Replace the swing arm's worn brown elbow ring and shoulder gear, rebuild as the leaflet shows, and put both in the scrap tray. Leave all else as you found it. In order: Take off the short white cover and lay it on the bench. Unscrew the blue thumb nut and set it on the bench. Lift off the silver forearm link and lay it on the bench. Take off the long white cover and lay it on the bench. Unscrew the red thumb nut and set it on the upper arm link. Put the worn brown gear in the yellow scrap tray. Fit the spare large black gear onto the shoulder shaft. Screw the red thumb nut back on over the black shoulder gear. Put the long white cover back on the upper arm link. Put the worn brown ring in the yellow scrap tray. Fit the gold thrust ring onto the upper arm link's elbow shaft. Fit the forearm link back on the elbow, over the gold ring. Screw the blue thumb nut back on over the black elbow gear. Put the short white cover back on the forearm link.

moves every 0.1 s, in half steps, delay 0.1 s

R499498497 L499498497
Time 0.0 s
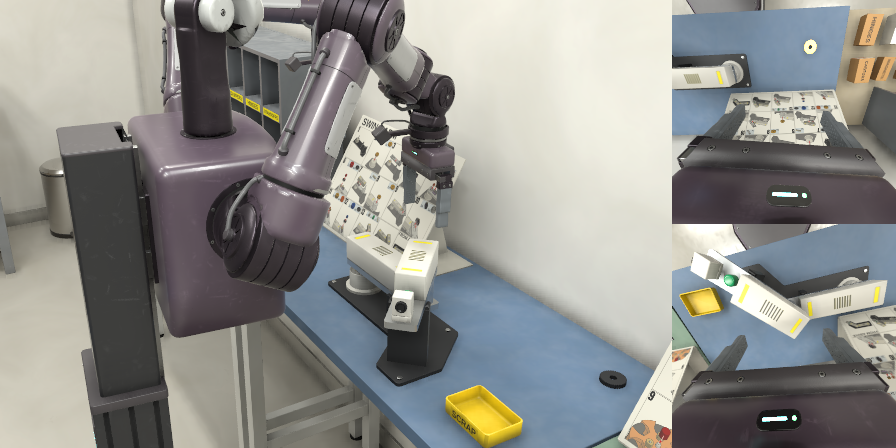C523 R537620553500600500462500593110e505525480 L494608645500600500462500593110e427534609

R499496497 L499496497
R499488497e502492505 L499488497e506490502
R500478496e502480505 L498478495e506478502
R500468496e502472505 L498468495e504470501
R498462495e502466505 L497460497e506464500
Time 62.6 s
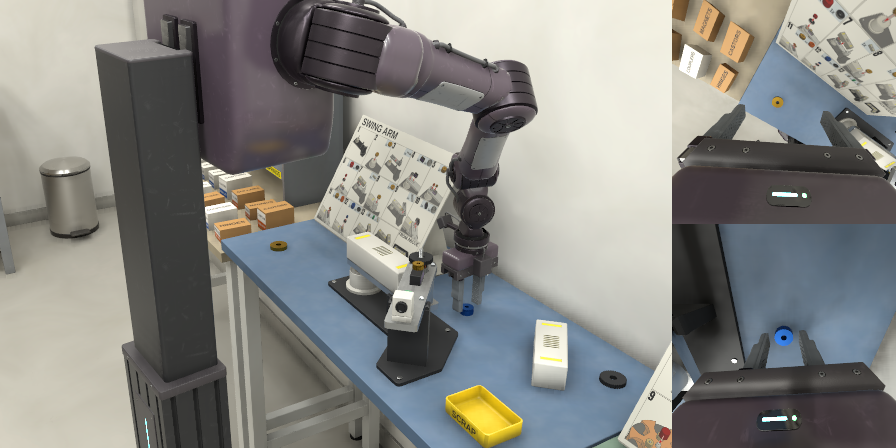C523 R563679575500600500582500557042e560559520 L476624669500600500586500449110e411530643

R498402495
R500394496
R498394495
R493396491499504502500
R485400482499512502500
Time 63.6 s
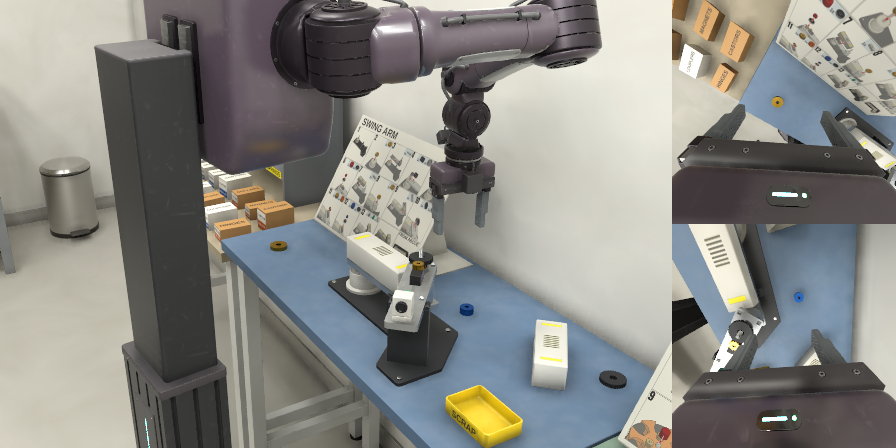C523 R554633563500600501594500533078e573531500 L476624668500600500586500449110e411530643

R451500441498536499500
R451500441497536501500
R453500442499536502500
R453500442500538500500
R451502441500536500500e503508480
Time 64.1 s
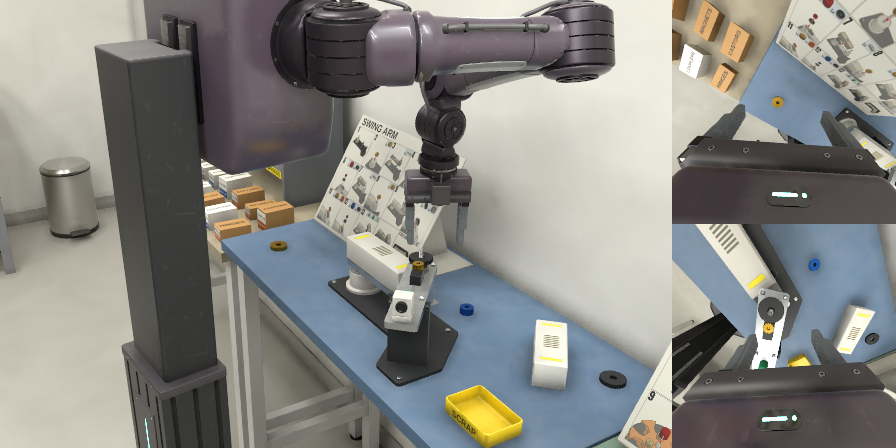C523 R540632548500600500600500498078e576534490 L476624669500600500586500449110e412530643

R456508445500532500500e502510484
R464512455500528500500e500516487
R478516473500518500500e500516496
R492516488e499510502
R498510495
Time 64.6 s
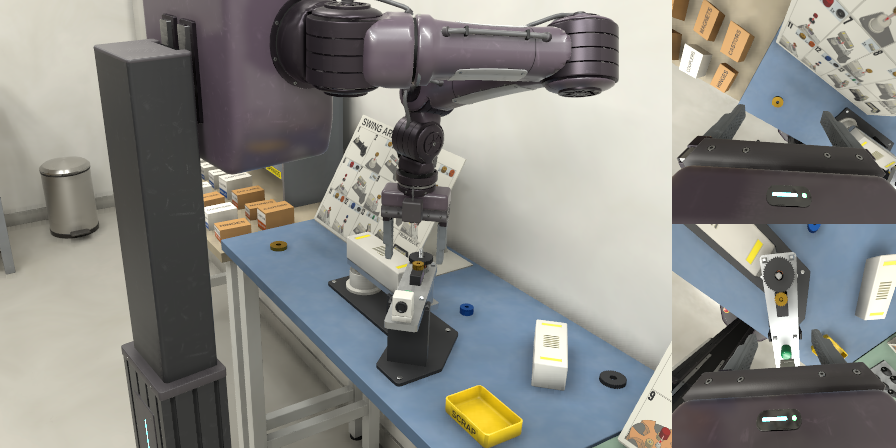C523 R531636537501600500596500474078e576537486 L476624668500600500586500449110e412530643

hold
hold
hold
R499522497
R501548498
R501558498499500502500
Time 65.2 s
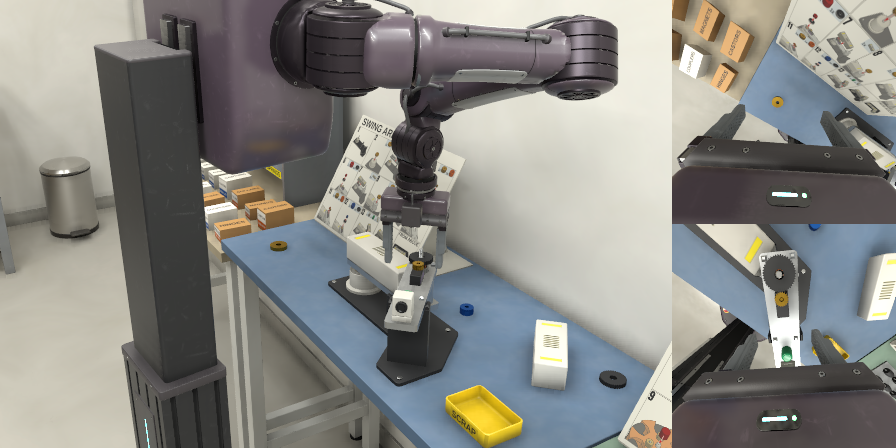C523 R531638537500600500597500474078e576539486 L476624669500600500586500449110e412530643

R501558498
R500548496
R499530497
R499514497
hold
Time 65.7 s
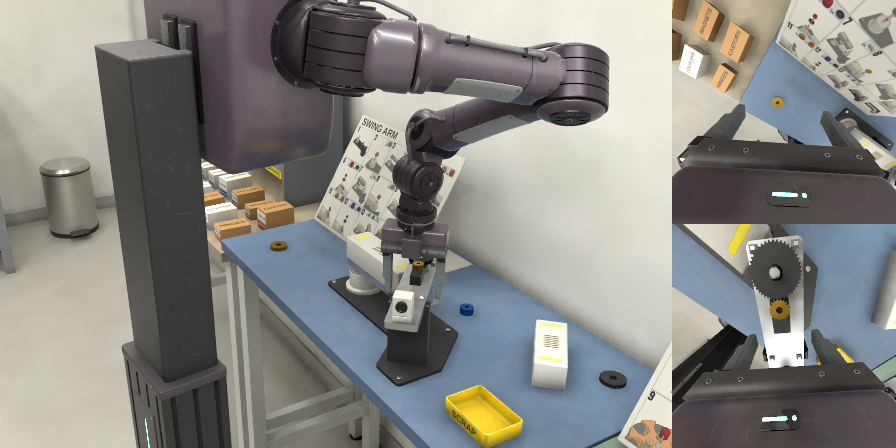C523 R531652537499600500597500474078e575547488 L476624669500600500586500449110e412530643

hold
R499500497500502500460
R499500497500502500460
R499498497500500500460
hold
